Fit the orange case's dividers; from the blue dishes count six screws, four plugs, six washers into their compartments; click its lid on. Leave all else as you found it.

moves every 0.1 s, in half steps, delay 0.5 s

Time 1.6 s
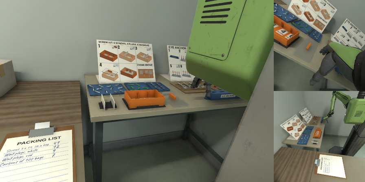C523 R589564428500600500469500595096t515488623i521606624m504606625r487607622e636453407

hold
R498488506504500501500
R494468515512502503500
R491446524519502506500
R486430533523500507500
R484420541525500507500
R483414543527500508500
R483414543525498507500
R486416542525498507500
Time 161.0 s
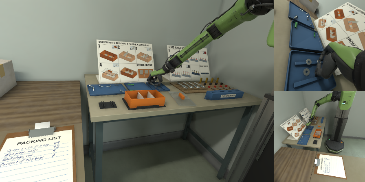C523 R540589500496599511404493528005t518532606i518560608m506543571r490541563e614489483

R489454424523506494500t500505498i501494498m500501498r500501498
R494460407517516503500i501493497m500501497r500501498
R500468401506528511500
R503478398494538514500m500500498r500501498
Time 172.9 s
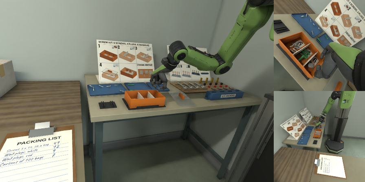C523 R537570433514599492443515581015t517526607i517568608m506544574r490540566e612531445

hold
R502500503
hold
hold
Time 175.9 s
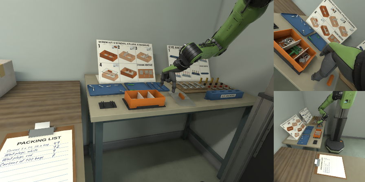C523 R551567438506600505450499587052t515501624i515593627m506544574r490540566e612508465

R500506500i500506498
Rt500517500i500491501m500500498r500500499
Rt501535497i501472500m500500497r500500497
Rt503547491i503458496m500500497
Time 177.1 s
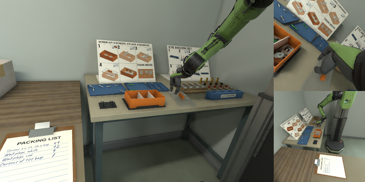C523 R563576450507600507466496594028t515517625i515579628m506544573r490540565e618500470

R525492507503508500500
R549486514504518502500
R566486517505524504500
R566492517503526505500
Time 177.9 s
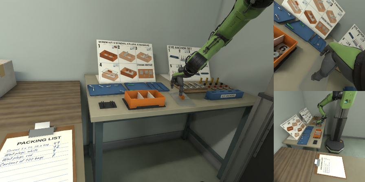C523 R570574452506600508473494596053t515500625i515594625m506544574r490540566e620496472

hold
hold
hold
R498518501497500500500
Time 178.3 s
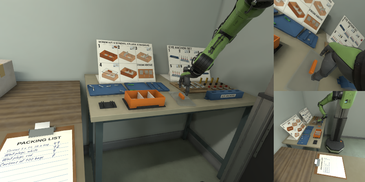C523 R578575454505600508486493599053t515500625i515594625m506544574r490540566e624494472

R497536502494500499500
R498538501494500499500
R500528500494500499500
R500516500
hold
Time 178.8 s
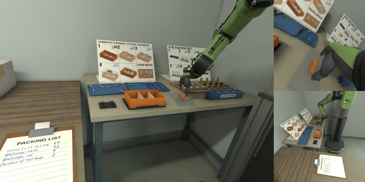C523 R578576454505600507487493599053t515500625i515594625m506544574r490540566e624495472

hold
hold
Rt500504500i500496500
hold
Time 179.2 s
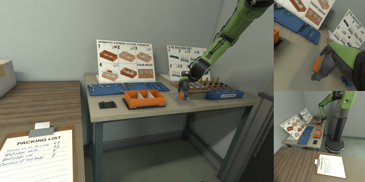C523 R578583455506600503487497599053t515500625i515594625m506544574r490540566e626498469

Rt500504500i500496500
Rt500504500i500496500
Rt500504500i500496500
Rt500504500i500496500
Rt500504500i500496500
Ri500496500
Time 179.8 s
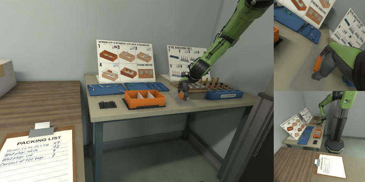C523 R578584455506600503487498599047t515504625i515589625m506544574r490540566e627498469

Rt500503500i500495500
Rt500503500i500495500
Rt500499500i501500500
Rt501512499i502488499m500500499r500500499
Rt502527496i503474495m500500497r500500497
Rt503538491i504463490
Rm500500497r500500497
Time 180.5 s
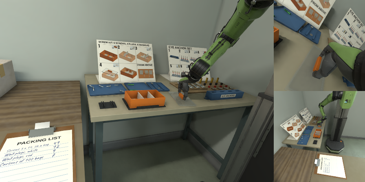C523 R578584455506600503487498599038t515509625i515583625m506544574r490540566e627498469

Rt503539490i503462489m500500497r500500497
Rm500500497
Rm500500497r500500497
Rm500500497r500501497
R499486498503500500500
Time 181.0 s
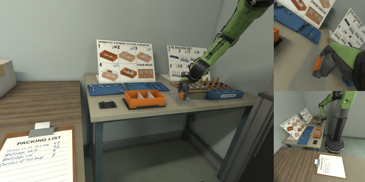C523 R578584455506600503487498599035t515512624i517580625m506544571r490540563e627498469

R496464498506498501500m500500497r500501498
R485450493507488500500
R468448486504474499500t502538490m500501497r500501498
R457456481500464497500
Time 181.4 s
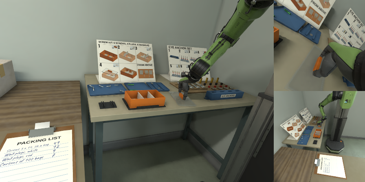C523 R578584455506600503487498599034t515512625i513580625m506544568r490540560e627498469

R455466480499462496500
R455474480498462497500
R455478480498462497500
R456482482499460496500
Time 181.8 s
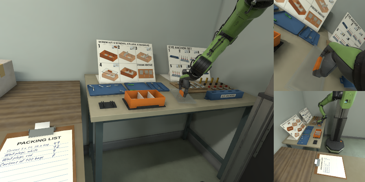C523 R577578454505600506484495599035t516512625i513580625m506544565r490542557e624495471

R457484481501460494500
R459484480501462494500t501538490r500501500
R460486477500462497500
R461488479502462496500
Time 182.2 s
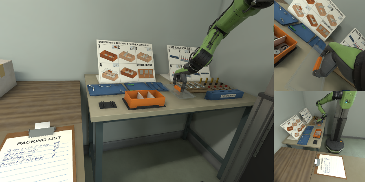C523 R567570450505600507458496591035t516512625i513580625m506545563r490542556e614489476

R459488480502462496500
R459490480502462496500
R459490480504462495500
R459490480505462497500
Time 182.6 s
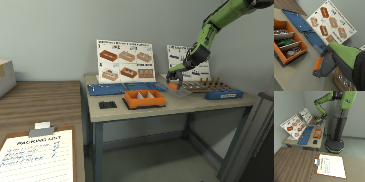C523 R558566447507599509434497575035t516512625i513580625m506545563r490543556e604483479

R461490479505462497500
R461490479505462497500t501538490
R460492477503462498500
R460492477503462498500
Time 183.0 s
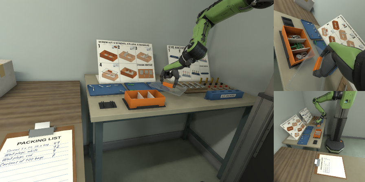C523 R550564443507599513416499554035t515512625i513580625m506545563r490543556e595477480

R457492477504462499500
R457492477504460499500
R457494477503460500500
R455496478500462500500
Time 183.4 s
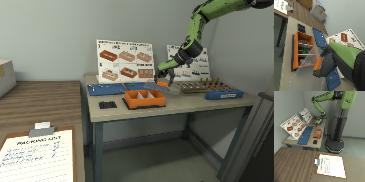C523 R541562439505598518404500528035t515512625i513580625m506545563r490543556e586472479

R452498477498462501500
R459504483494468499500
R470512492489478498500
R483512497489488498500
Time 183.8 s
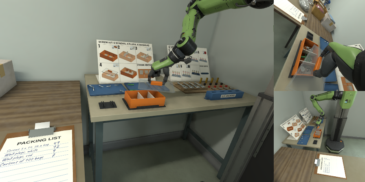C523 R531560434500597523400501496035t514512624i513580625m506545563r490543556e576466477

R494506499
hold
hold
hold
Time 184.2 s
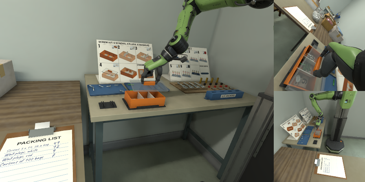C523 R522561430495598521404501473035t514512624i513580625m506545563r490543556e572463476

hold
hold
hold
R500506500e503510500
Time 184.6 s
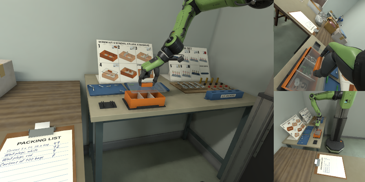C523 R520562430495599516405500468035t514512624i513580625m506545563r490543556e572463476

R499516498e503518500
R499520498e500520500
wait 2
R502498499
hold
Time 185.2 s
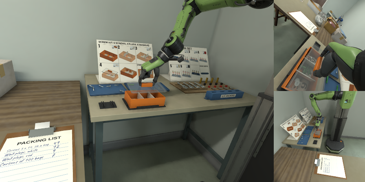C523 R520563430495599516405500468035t514512624i513580625m506545563r490543556e573464476

hold
R500508500494498499500
R501516502488496496500
R501518502487494495500
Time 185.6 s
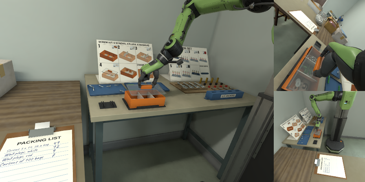C523 R520565430495599516405500468035t514512624i513580625m506545563r490543556e572466476

R501514502489496495500
R500512503490498497500
R498510501490500497500
R498506501490500497500
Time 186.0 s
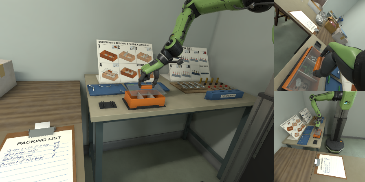C523 R520567429495599513405500467035t514512624i513580625m506545563r490543556e574468477

R500504500493500497500
R497502500493500497500
R494500499490500497500
R491500501490500497500t501538490
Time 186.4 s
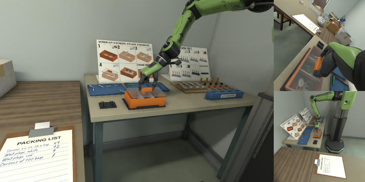C523 R521569430498600506406500465035t514512624i513580625m506545563r490543556e575468477

R493500500490500500500
R496502501
R500502500498500504500
R501502502503500505500
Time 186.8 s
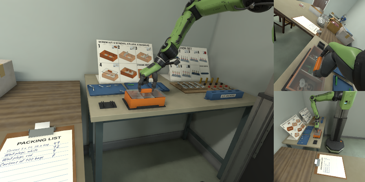C523 R520571430500600500406500465035t514512624i513580625m506545563r490543556e575469477

R500500503505500504500
R499500506507500503500
R499500506507500503500
R501502504500500500500
